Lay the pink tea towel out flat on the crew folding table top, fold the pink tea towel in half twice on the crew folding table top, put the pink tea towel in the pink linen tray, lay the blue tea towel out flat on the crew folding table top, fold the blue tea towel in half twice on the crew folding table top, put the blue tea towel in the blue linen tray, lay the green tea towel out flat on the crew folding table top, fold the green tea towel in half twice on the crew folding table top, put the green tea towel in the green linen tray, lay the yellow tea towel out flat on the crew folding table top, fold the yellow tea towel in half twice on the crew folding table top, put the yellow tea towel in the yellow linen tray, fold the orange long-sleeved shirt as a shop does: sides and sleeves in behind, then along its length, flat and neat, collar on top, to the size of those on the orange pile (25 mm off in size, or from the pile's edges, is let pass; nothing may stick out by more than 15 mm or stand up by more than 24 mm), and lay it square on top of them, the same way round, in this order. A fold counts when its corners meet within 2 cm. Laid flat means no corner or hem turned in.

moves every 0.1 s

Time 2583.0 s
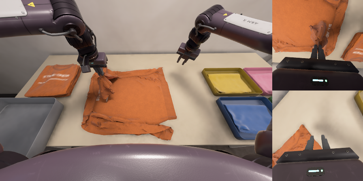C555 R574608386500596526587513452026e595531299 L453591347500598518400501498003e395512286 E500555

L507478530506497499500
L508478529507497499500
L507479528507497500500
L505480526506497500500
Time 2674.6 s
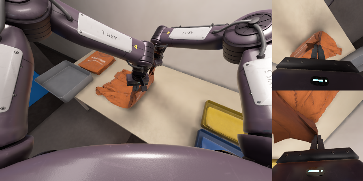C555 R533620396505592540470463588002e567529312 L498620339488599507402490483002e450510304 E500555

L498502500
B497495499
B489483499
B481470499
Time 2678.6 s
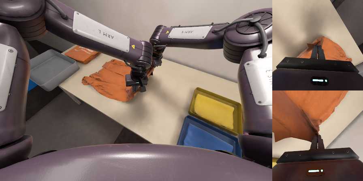C555 R532620394505592539469464588002e567528309 L497620337489599507402490483002e449509301 E500555

B477459500
B479462500
B485472500
B494487500
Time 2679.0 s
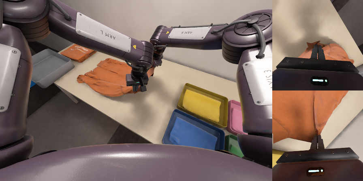C555 R531620396504591540470463588002e563529313 L496620339487599508402489483002e445510305 E500555

L493502504
hold
hold
hold
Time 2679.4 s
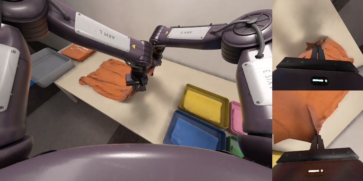C555 R532620396505592540469463588002e566528312 L498620339489599507402490483002e449510304 E500555

hold
hold
hold
hold
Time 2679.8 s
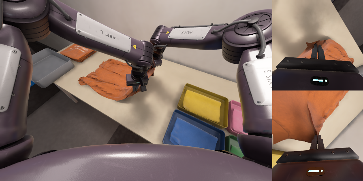C555 R531620396505592540470463588002e565528312 L497620339488599507402489483002e448510304 E500555

hold
hold
R500501500 L500501500
R500506500e505505499 L500506500e505507500
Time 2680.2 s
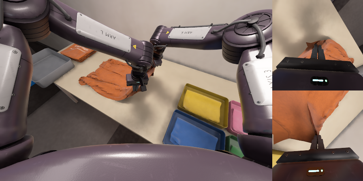C555 R531620396505592540470463588002e566528312 L498620339488599507402490483002e448510304 E500555

R499515501e504514499 L499515500e505515500
R499522501e504521500 L498522500e505521500
R499526501e504523500 L498526500e506524501
R499526501e504523500 L499526500e506525502
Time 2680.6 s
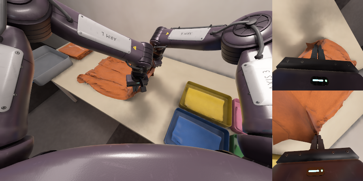C555 R532621396505592540470463588002e566529312 L498621339488599507402490483002e449510305 E500555

R499522501e504521500 L499522500e505522500
R499519500e505519499 L499519500e504520499
R499514500e505517498 L498514500e504517498
R499507501e505510498 L498507500e504510498
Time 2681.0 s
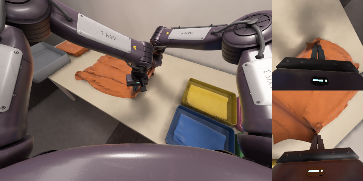C555 R532620396505592540470463588002e566528312 L497620339488599507402490483002e449509304 E500555

L499502500
R499500500
hold
hold
hold
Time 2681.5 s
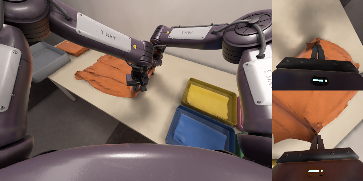C555 R532620396505592540470463588002e566528312 L498620339488599507402490483002e449510304 E500555

B499498500
B494490500
B487478500
B482470501
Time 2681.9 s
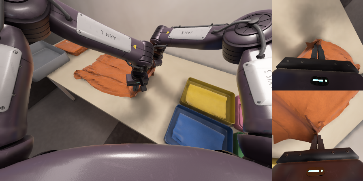C555 R533620396505592540469464588002e568529311 L498620339489599507402490483002e451510303 E500555

B482470501
B488479500
hold
hold
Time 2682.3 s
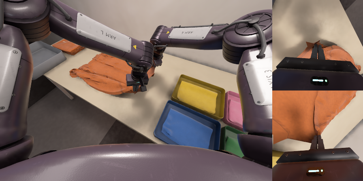C555 R531620396504591540470463588002e564528313 L497620339488599508402489483002e447510305 E500555

hold
hold
hold
hold
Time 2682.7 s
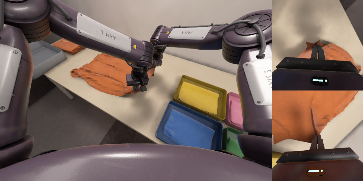C555 R532620396505592540470463588002e566529312 L498620339488599507402490483002e449510304 E500555

hold
hold
hold
hold
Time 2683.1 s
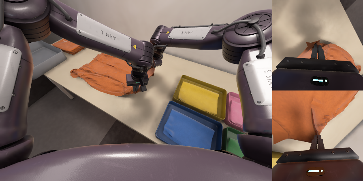C555 R532620396505592540470463588002e566528312 L498620339488599507402490483002e449510304 E500555

hold
E511500
E535500
E565500
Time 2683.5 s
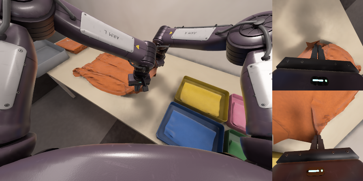C555 R539620394507592540474463589002e570528308 L503620339489599508401490488002e452510306 E503555

E585500
E585500
E562500
hold
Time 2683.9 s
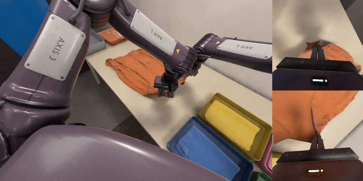C555 R591620372520592535505463593002e590529281 L537620332492599511403490521002e479510319 E522555

hold
hold
hold
hold
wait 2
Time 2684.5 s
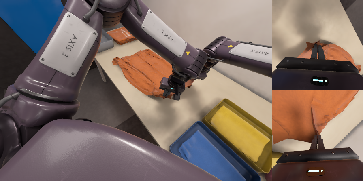C555 R597620368521592534510463593002e593529277 L542620330492599512404490526002e483510319 E525555

B497495500
B490485499
B484476499
B484476498
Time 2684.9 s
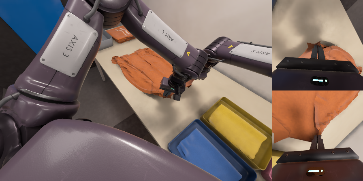C555 R598621366521592533510464593002e595528273 L543621329493599511404490526002e485510316 E525555

B490485498
hold
hold
hold
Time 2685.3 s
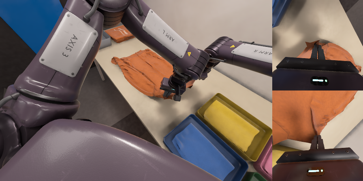C555 R597620367521591535510463592002e593528276 L542620329492599512404489526002e483510319 E525555

hold
hold
hold
hold
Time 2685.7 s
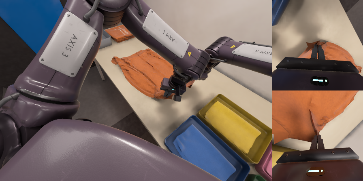C555 R598620366521592534510463592002e595527273 L543620328492599512404490526002e484509317 E525555

hold
hold
hold
hold
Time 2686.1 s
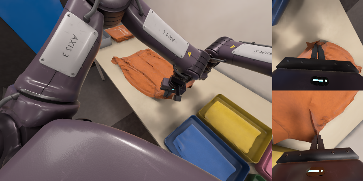C555 R598620366521592534510463593002e595528273 L543620328492599511404490526002e485509316 E525555

hold
R499499498501502501500 L499499499501498500500
R499500498501504502500 L499500499501495500500
R499502499502508505500 L499502499502491499500
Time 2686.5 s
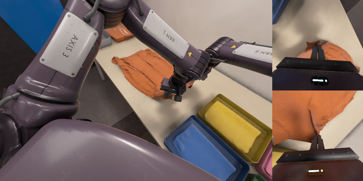C555 R598620366521592534513463592002e595528273 L543620328492599512403490523002e485510317 E525555

R499503499503512507500 L499504499503488498500
R499504498504514507500 L499504499503485498500
R499504498504515508500 L499503500504484499500
R499504498504515508500 L499503500504484499500
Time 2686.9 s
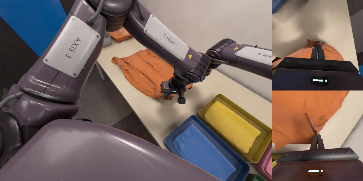C555 R598622365518592535532461586002e598531272 L543622328492599515400491504002e486512318 E525555

R499503499504515508500 L499504499504484498500
R499504499504515509500 L499504499504483498500
R499504499504515509500 L499504499504483498500
R499503500504515508500 L498504499504484498500
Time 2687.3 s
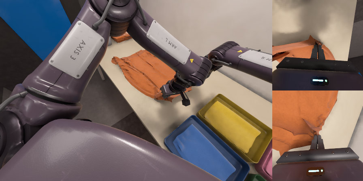C555 R598624365513592537559463572002e601535270 L543624328490598519403495475002e487515319 E525555

R499503499504515508500 L498504499504484498500
R498503500504515508500 L498504499504483499500e508507498
R499504499504515508500 L499504499504483499500e508506498
R499503499504515509500 L498504500504484498500e506508500
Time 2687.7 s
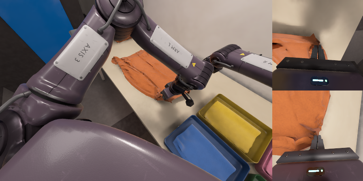C555 R598626365511591539578468554002e604538268 L543626328487597522413499452002e490518319 E525555

R499503499504515509500 L498504499504484498500e505508501
R499504499503515509500 L498504499504484498500
R498503499503514509500 L499503499505484497500
R499504499503514509500 L499504498506485497500
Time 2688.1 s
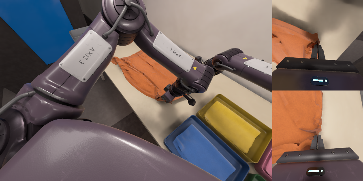C555 R598628366508591541590476536002e607542266 L543628328485596524425504434002e491521319 E525555

R499504499502515510500 L499504498506485497500
R499504498502515510500 L499504498506484497500
R500504498502514510500 L499504499506484497500
R499504498502514510500 L499504499506485496500
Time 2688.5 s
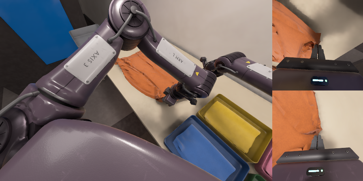C555 R598631365503590544599491511002e609546264 L543630328482594529446516418002e494525318 E525555

R499504499502514510500 L498505498506485496500
R498505499502514510500 L498505498506484497500
R498504499502514510500 L499504499506484497500
R499504498502514510500 L499504499506485497500e508506495
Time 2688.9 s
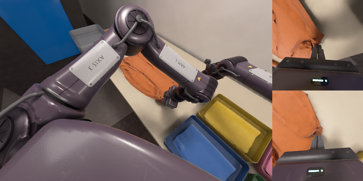C555 R598633365499589546599507490002e611551262 L543633328480592533468526409002e497529318 E525555

R500503498502515510500 L498504498506485497500e510502492
R500503499502515510500 L499504498506484496500e511501490
R500504499502514510500 L499505499506484496500e509504492
R500506499502514510500 L498505500506485496500
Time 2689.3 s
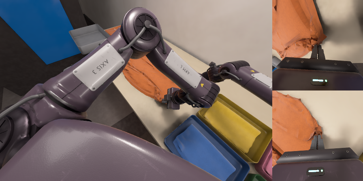C555 R598635365496587549592522468002e613555259 L543635327476590536491535407002e501529314 E525555

R499506499501514511500 L498506499506485496500
R498506499500514511500 L498507499507485495500
R499507499500514511500 L498508499507485495500
R499507499500513510500 L499507499507486495500
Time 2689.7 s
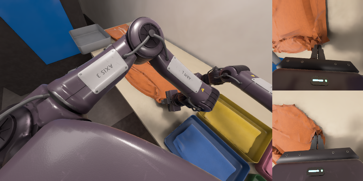C555 R598637365492586551580535452002e613559257 L542637327474588539512543411002e503533313 E525555

R499506499500512509500 L499506499506487495500
R499504499500509507500 L498504499504491497500
R499502499500505504500 L498502499503494498500
R498500500500502502500 L498501499
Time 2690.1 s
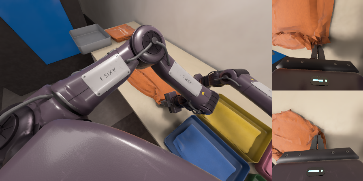C555 R598640365490585552567545440002e613562256 L542640327472586542530549418002e505536312 E525555

hold
hold
R499499499
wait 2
R498498498 L499499499
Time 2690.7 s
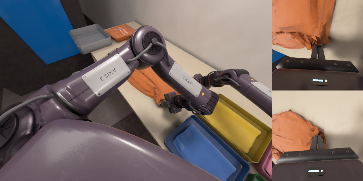C555 R598640365489585552566545440002e613562256 L542640327472586542530549418002e505537313 E525555

R498497497 L499498498
R498497497 L499497498
hold
hold
hold
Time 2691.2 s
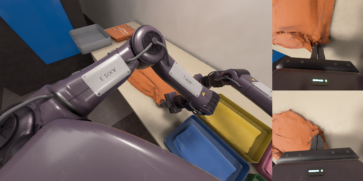C555 R598640364489585552566545440002e614562255 L542640326472586542530549418002e505536312 E525555

E488500
E462500
E432500
E414500
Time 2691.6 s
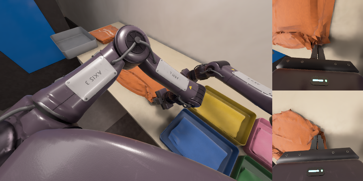C555 R580640376483585550573545449002e610562270 L530640331467586538541549423002e495536312 E518555

E417500
E441500
hold
hold
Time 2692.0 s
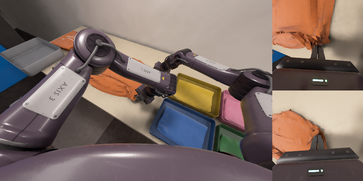C555 R535640393469585543585545473002e595562301 L501640336457586526561549438002e472536307 E500555

hold
hold
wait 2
R499500499 L499501499
R500501499 L499503498
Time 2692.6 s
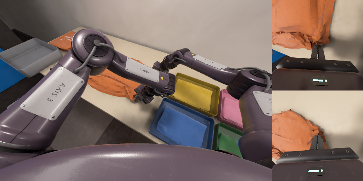C555 R534640393468585543585545474002e595562301 L500640336457586526562549439002e472536307 E500555

R500504499 L500505498
R500506498 L500506498
R500506498 L500506498
R501503499 L500504499
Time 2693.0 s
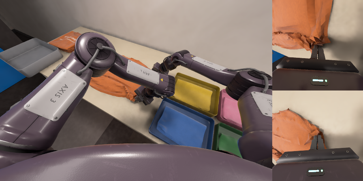C555 R535642393468585543585545473002e594563301 L500643335457586526562549439002e472538307 E500555

R500501499
hold
hold
hold
R499499499500501500514 L499499499500500500515
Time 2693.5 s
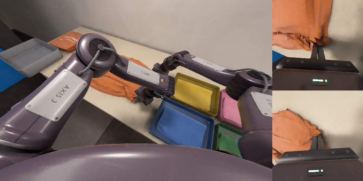C555 R535643393468585543585545474002e594563301 L500643335457586526562549439002e473539307 E500555

R499499499500501500509 L499499499500500500509
hold
hold
hold
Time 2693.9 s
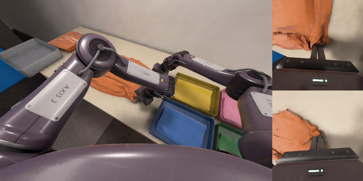C555 R535643393469585543585545473004e594563301 L500643335457586526562549439003e473539307 E500555

hold
R499499498500500500511 L499500499500500500511
hold
L499499499
hold
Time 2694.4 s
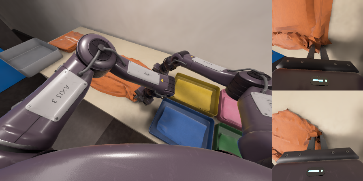C555 R535643393469585543585545473022e594564301 L500643335457586526562549439022e473539307 E500555

hold
hold
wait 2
R500497498 L500498499500500499500
R501495497 L501496498499500498500
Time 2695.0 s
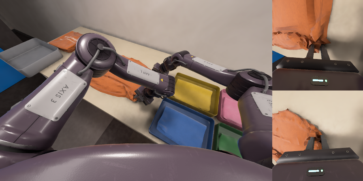C555 R535642393469585543585545473022e595563301 L501643335458587526562548439022e472539307 E500555

R503491495 L502492497498500497500
R505487492 L504488496498500495500
R506485491e509491496 L505486495497499494500e491487502
R506484491 L506485494496500494500e493483500
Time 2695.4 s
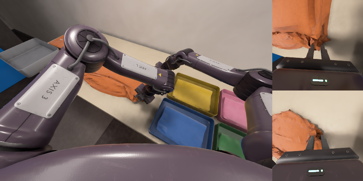C555 R538638390469585543585545473022e599561299 L503638334464591522566541437022e468535308 E500555

R505482491499501499500 L505483495496501493500e490480499
R505479492498503498500 L503480496495501492500e483481500
R504475495495505496500 L500475498494503491500
R505470499493508494500 L497471500493504490500
